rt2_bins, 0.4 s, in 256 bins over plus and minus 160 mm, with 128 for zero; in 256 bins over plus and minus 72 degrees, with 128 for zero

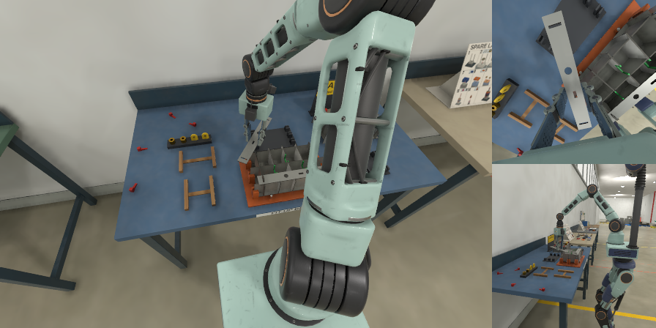R 518 -18 154, 0 0 -100, -58 -81 0, 35. Base. Camera -8 121 729, 58 -12 -81, -20 -98 0

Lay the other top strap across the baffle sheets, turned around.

0 106 75 125 128 128 60 255 128 128 128
